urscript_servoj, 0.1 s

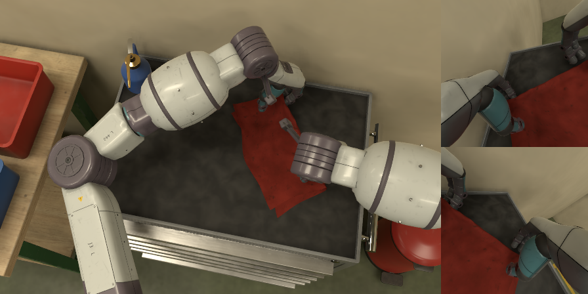R joints 155 33 -103 118 -85 100 -46, 632 -62 35, -12 16 -98, 58 -79 -20, 43, tips 21 26 153, 30 90 155, 6 90 155. L joints 128 35 -75 90 92 -81 0, 804 66 36, -12 16 -98, -57 80 20, 46, tips 23 -21 154, 29 -87 154, 6 -87 155. Torso joints 280. Camera 270 101 1030, 36 8 -93, 20 -98 -1
servoj([2.7071, 0.5844, -1.7976, 2.0673, -1.4916, 1.7487, -0.8027]) # right
rq_move(162) # right
set_thumb([0.021, 0.026, 0.153]) # right
set_index([0.030, 0.090, 0.155]) # right
set_middle([0.006, 0.090, 0.155]) # right
servoj([2.2342, 0.6183, -1.3011, 1.5663, 1.5986, -1.4121, 0.0077]) # left
rq_move(157) # left
set_thumb([0.023, -0.021, 0.154]) # left
set_index([0.029, -0.087, 0.154]) # left
set_middle([0.006, -0.087, 0.155]) # left
set_torso([0.280])

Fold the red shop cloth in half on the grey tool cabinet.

servoj([2.7081, 0.5843, -1.7963, 2.0666, -1.4900, 1.7500, -0.8033]) # right
rq_move(150) # right
set_thumb([0.021, 0.023, 0.153]) # right
set_index([0.030, 0.093, 0.155]) # right
set_middle([0.006, 0.092, 0.155]) # right
servoj([2.2352, 0.6181, -1.3002, 1.5658, 1.5995, -1.4137, 0.0077]) # left
rq_move(151) # left
set_thumb([0.022, -0.023, 0.153]) # left
set_index([0.030, -0.092, 0.154]) # left
set_middle([0.006, -0.092, 0.154]) # left
